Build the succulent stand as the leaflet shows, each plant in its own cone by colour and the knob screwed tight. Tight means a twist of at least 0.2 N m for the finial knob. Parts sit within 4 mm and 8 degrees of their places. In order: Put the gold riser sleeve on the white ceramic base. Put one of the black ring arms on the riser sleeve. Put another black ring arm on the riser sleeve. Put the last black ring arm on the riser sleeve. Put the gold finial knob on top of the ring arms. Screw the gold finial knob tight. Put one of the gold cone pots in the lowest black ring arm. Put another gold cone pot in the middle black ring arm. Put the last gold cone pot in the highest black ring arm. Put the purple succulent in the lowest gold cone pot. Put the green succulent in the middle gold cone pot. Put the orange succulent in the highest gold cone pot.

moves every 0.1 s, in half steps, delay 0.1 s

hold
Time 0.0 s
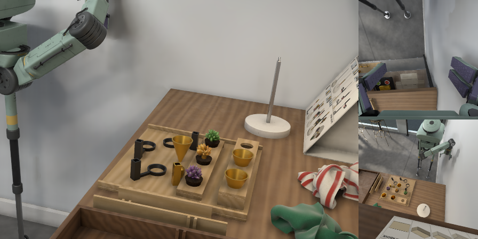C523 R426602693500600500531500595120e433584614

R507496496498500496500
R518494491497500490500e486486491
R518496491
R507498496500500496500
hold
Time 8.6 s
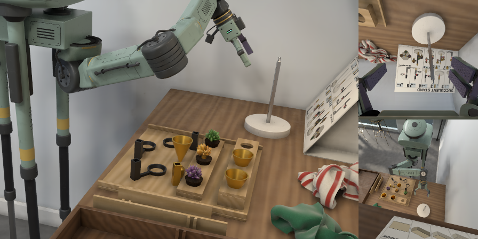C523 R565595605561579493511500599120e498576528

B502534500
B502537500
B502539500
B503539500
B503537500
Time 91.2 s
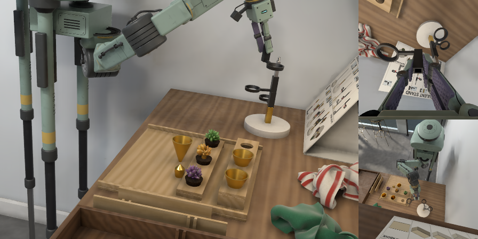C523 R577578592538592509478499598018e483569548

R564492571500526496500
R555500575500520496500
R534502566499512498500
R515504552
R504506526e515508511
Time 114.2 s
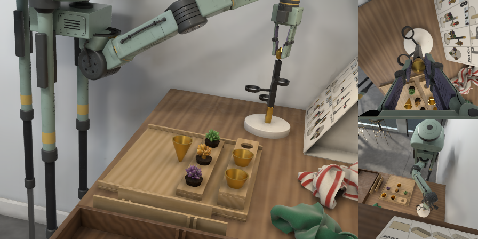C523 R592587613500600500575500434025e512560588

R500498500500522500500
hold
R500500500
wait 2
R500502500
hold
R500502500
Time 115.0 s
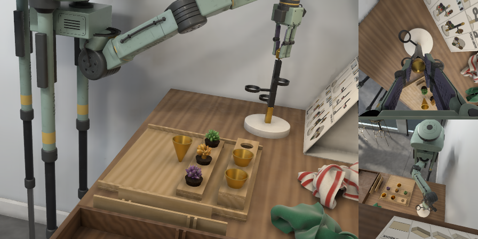C523 R592587613500600500562500422025e512560588

hold
hold
hold
R500500500500456500500
R501502502500412500500
R498502501500394500500
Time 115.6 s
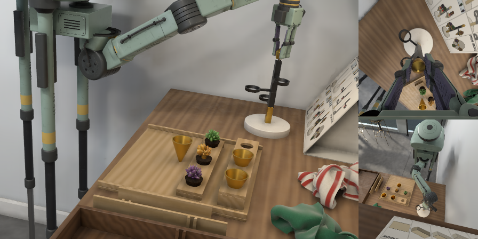C523 R592587613500600500572500430025e512560588

R498502501500392500500
R499500503500394500500e504508494
R499502503500390500504
R496502502500390500500
R496504500501388502500e502508495
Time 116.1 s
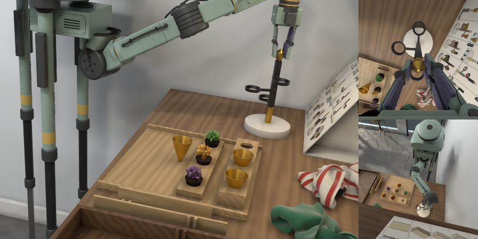C523 R592587612501600500598500520026e514564586

R497504499499392503500
R497502499498392501500
R497502497498390501500e503508497
R497502497498388501500
R498502496499390503500
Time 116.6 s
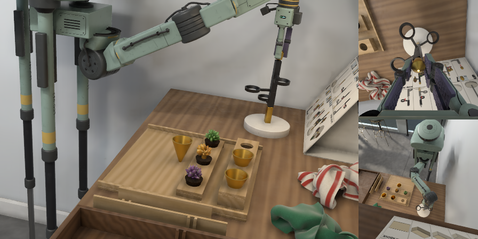C523 R592588613501600500535499594026e515566585

R500502496500390500500e502504499
R502502495500392500500
R502502495497392499500e499500498
R505502496499390498500e499496498
R504502494500390500500
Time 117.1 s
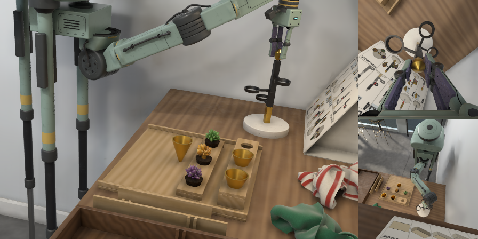C523 R591588612500600501441500580026e516567585

R505502496500390500500e501500502
R506500498499390498500
R506500500499392498500e499498503
R507502501499390498500
R503502503500388500500e500498504
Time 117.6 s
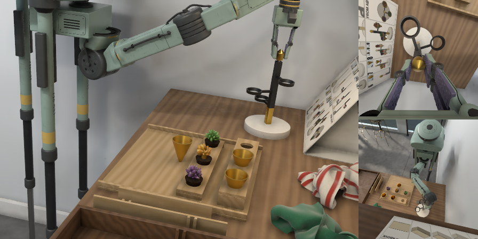C523 R592588611500600500400500494026e516567585

R504502505502388499500
R505500507502390499500e499498503
R503500507502390499500
R501500508502392499500e498498501
R500500506500398500500
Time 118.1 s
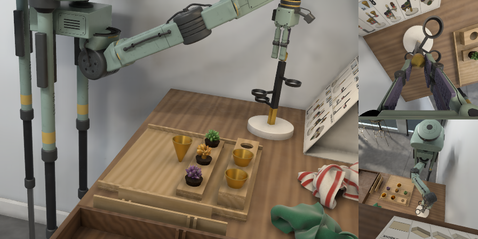C523 R593588611500600500452500412026e516567586

R500500506500436500500
R500500506502474499500
R497500503
hold
R500500504501500502500
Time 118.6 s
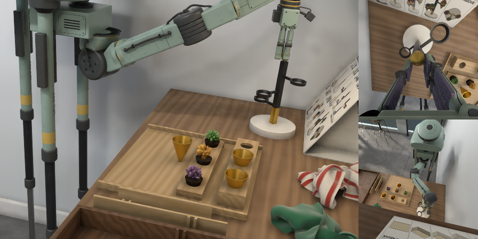C523 R593588612501600500499500400024e516568586

hold
hold
R500500504500500500515
R500500504500500500514
hold
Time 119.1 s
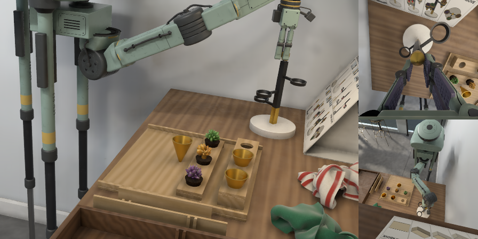C523 R593588612500600500499500400025e516568586

hold
hold
R507500501
R514500503e505494517
R519502503
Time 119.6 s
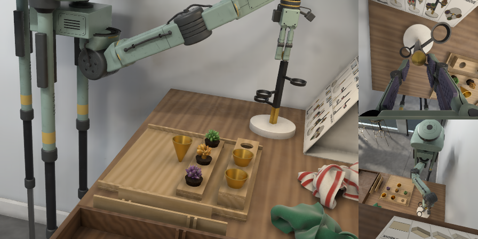C523 R593588612500600500499500400037e517568587

R518500501
R511500500
hold
hold
hold
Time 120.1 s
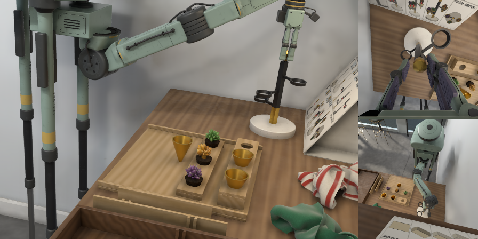C523 R596588613500600500499500400037e519567592

R502500499
R503500497500500500482
R502500495
R501500497
hold
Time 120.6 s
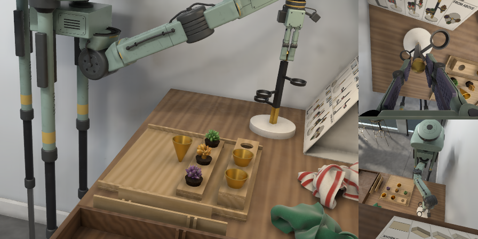C523 R597588612500600500499500400027e519567592

hold
hold
hold
hold
R500500500500532500500
R500500500500566500500e496494500
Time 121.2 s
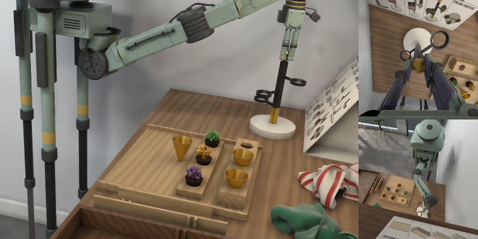C523 R597588612500600500499500400025e519567592

R500500500500580500500
R500500500500580500500
R500500500500580500500
R500500500500574500500e495494498
R500500500500548500500
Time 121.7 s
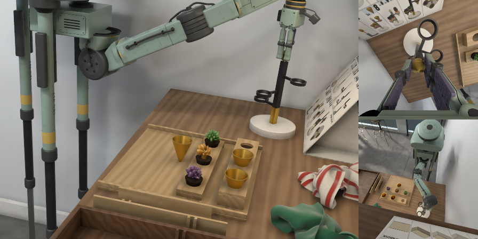C523 R597588612500600500436500423025e518567592

R500500500500518500500
hold
hold
R500500500500536500500
R499500498500574500500
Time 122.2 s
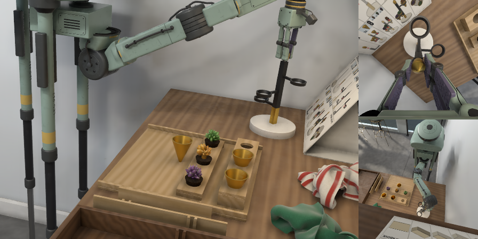C523 R597588612500600500421500439025e518566592

R499500498500588500500
R500498500500590500500e496492500
R500500500500590500500
R500500500500588500500
R500500500500590500500
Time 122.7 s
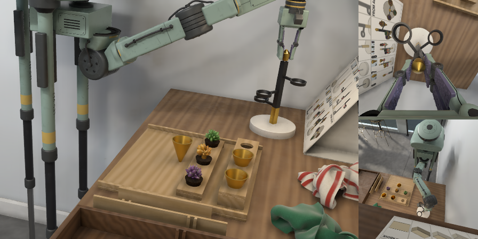C523 R597588612500600500401500510025e517565592

R500500500500590500500e494492500
R499500498500590500500
R499500498500588500500
R498500501500590500500
R498500501500586500500e495492504
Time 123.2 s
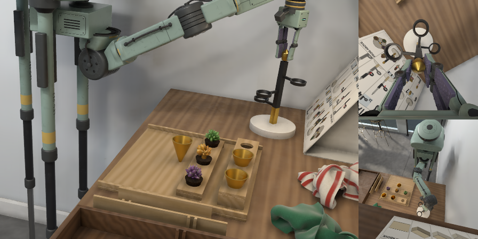C523 R597588612500600500440500580025e517564592

R498500501500552500500
hold
hold
hold
R498500501501538502500
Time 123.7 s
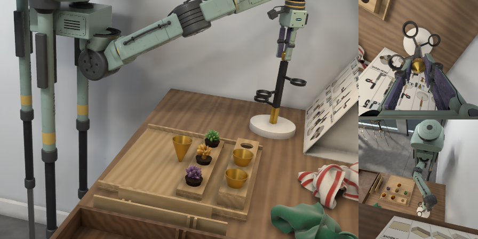C523 R597588612501600500477500597025e516563592

R498500501501574502500
R498500501500590500500e498492501
R498500501500592500500
R498500501500590500500
R498500501500590500500e497492503
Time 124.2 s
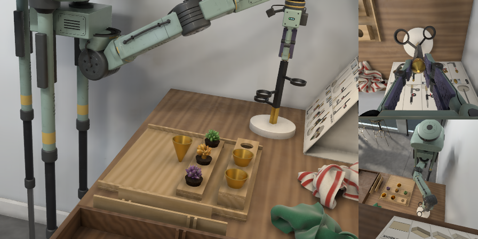C523 R597588612500600500537500593025e515562592

R498500501501588502500
R498502501500584500500
R498502501500556500500
hold
hold
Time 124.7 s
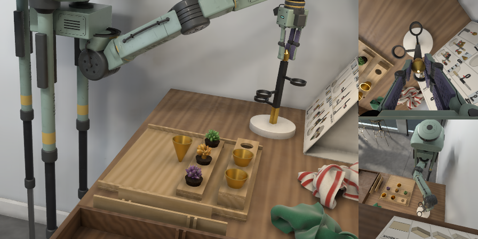C523 R597588612501600500589500545025e515561593

hold
R498502501501536502500
R498502501501574502500
R498502501500590500500
R498502501500590500500
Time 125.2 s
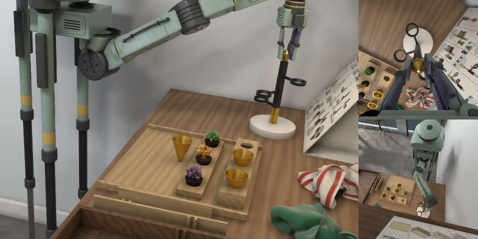C523 R597588612500600500598500518025e515561593

R498502501501590502500
R498502501501590502500
R498500501500592500500
R497500499500586500500
R497500499501552502500
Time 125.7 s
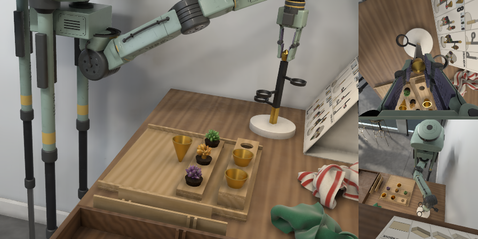C523 R597588612501600500579499438025e515561593

hold
hold
hold
R498500501500500500515
R498500501500500500510
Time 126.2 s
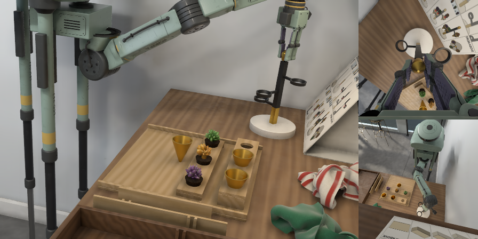C523 R597588612500600500562500422025e515561593

hold
hold
hold
hold
R500500500500476500500
R500502500500434500500
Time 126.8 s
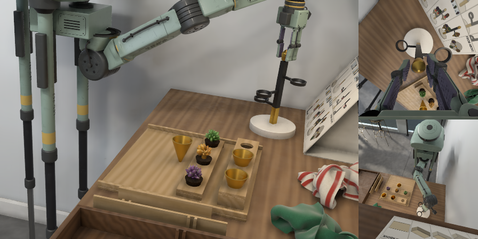C523 R596588612500600500562500422035e515561593

R499502498500402500500
R499500498500392500500
R500498500500392500500e504504498
R500500500498392501500
R500500500498392501500
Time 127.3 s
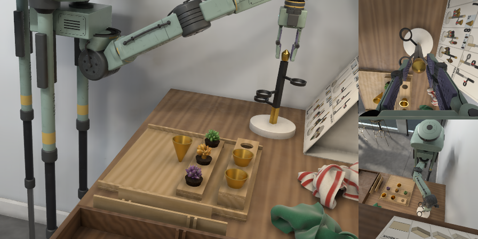C523 R596588612500600500600500492035e516563592

R500502500500392500500e503504497
R500500500500392500500
R499500498500394500500
R499500498500392500500
R501502497500394500500e503502501
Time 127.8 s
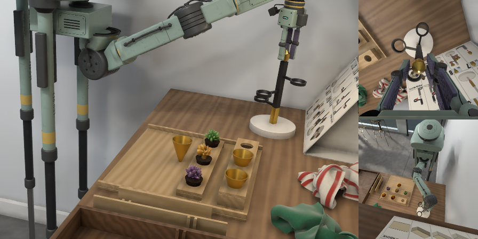C523 R596588612500600500560500580035e517565591

R500500500500390500500
R501498502500390500500
R501500502500392500500
R502500499500394500500e503502501
R502500499500394500500
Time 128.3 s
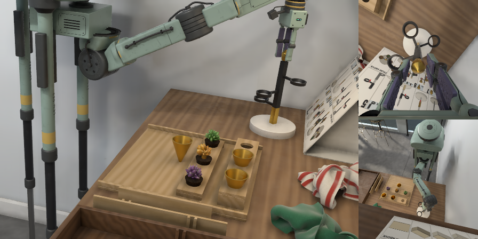C523 R596588612500600501465499594035e518567591

R501500502499394498500
R501502502499392498500e500502500
R500500500500392500500
R500498500500392500500
R500502500500390500500e501502497
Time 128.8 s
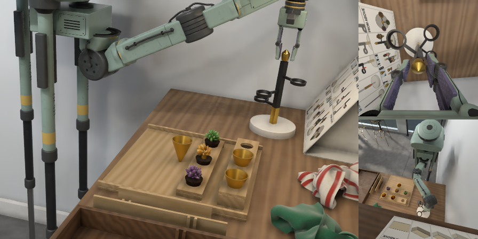C523 R597588612500600500403500523035e518567592

R500502500500394500500
R500498500499392498500e499496498
R501500502499394498500
R500500500500392500500e500498500
R500500500500392500500
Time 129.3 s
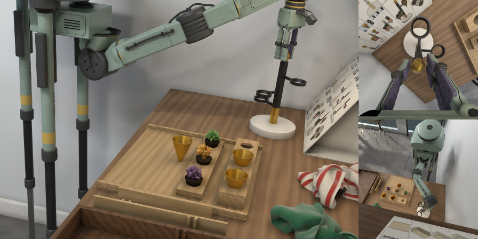C523 R597588612500600500429500430035e518568591

R500500500500392500500e500498500
R500502500500414500500
R500500500500458500500
hold
hold
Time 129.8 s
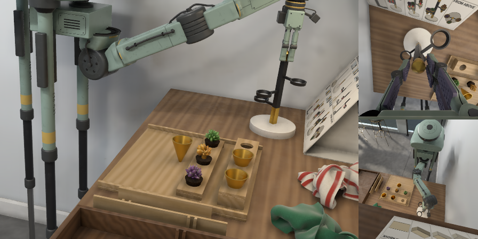C523 R597589612500600500499500400035e518568591

R500500500500500500484
hold
hold
hold
hold
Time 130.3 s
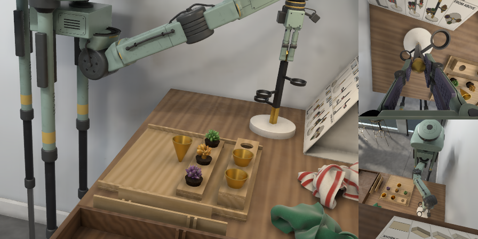C523 R597588612500600500499500400026e518568591

hold
R500500500500506500500
R500500500500538500500
R500500500500572500500
R500500500500588500500e496492502
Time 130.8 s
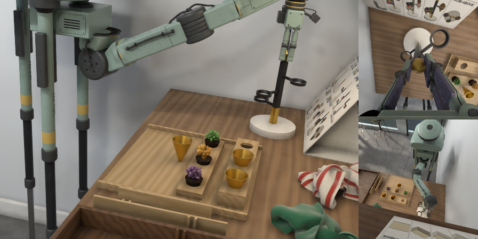C523 R597588612500600500488500401025e518568591

R500500500500592500500
R500500500500592500500
R499500498500590500500
R499500498500592500500e496494502
R499500498500592500500
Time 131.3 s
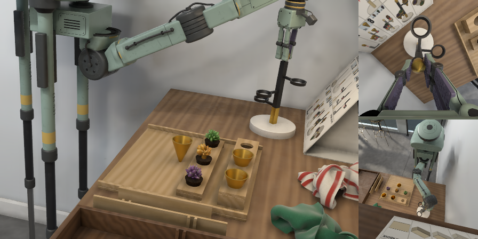C523 R597588612500600500418500442025e518567591

R499500498500592500500
R499500498500584500500e498494501
R499500498500554500500
R499500498500520500500
hold
